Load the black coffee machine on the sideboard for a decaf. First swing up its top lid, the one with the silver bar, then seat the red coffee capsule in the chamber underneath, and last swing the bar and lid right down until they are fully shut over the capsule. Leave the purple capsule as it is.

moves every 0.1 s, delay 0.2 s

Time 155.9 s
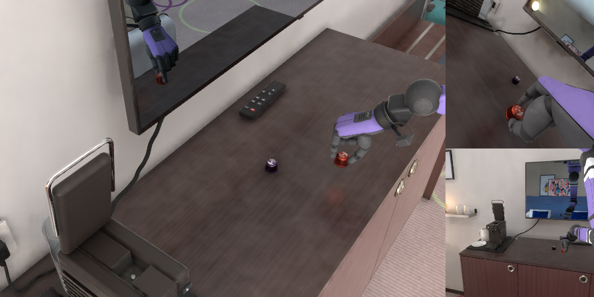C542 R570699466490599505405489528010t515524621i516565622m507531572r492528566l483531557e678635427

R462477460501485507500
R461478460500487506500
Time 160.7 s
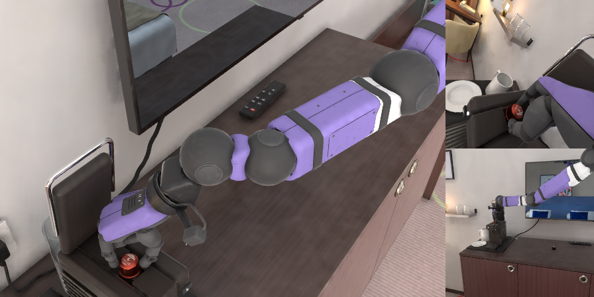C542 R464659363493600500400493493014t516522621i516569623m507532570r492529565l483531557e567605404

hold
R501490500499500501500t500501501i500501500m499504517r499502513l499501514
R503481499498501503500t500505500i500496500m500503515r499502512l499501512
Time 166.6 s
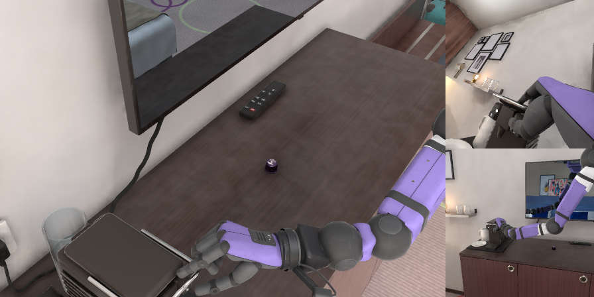C542 R489661356419551472444418511019t515522622i515575623m507536587r492531579l482532570e606640418

R511488500499500500500
R519484502
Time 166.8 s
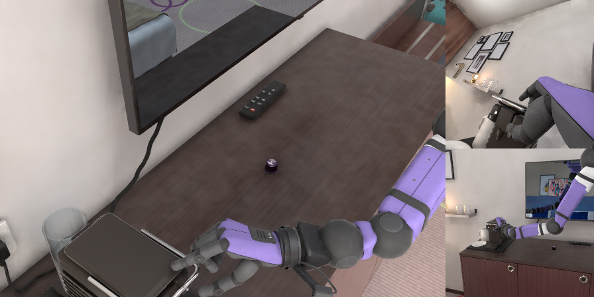C542 R489660356419552472444418512031t515514622i515584623m507536587r492531579l482532570e606640418

R525479502
R531474501
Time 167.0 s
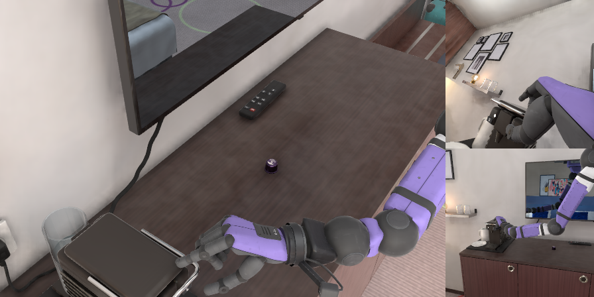C542 R491658356419552472444418512032t515513622i515583623m507536587r492531579l482532570e608641419

R537469502
R540467502
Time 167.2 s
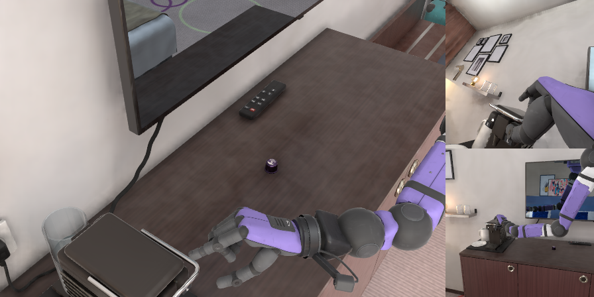C542 R497653356419552472444418512032t515513622i515583623m507536587r492531579l482532570e612643422

R539468502
R532473501
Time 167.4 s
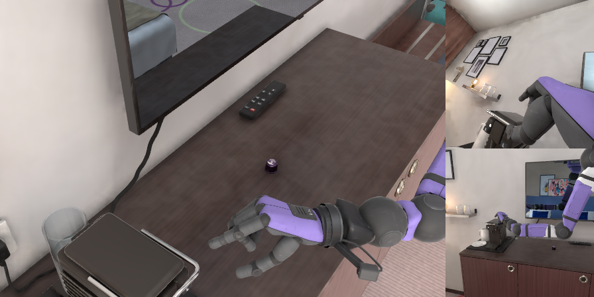C542 R503648356419552471444418512032t515513622i515583623m507536587r492531579l482532570e616645425

R523480501
R513488501
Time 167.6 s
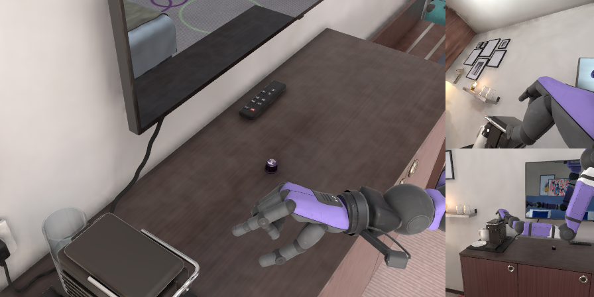C542 R513640357419552471444418512032t515513622i515583623m507536587r492531579l482532570e620646428

R506495500
hold
